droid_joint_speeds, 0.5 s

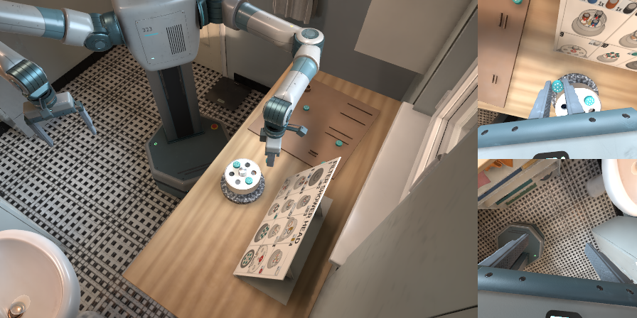R joints -16 125 19 122 -61 73 -142, 447 -404 250, 0 0 -100, 0 -100 0, 128. L joints 93 34 -89 82 -88 92 -70, 697 219 128, 0 0 -100, 88 -47 0, 25. Torso joints 683. Base. Camera 1245 -96 1088, -52 18 -84, 35 94 -1

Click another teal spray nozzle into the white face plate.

[0.00, 0.00, 0.00, 0.00, 0.00, 0.00, 0.00, 0.00, -0.03, -0.19, -0.01, -0.09, -0.04, -0.03, 0.41, 0.89, 0.000, 0.000, 0.000, 0.000]
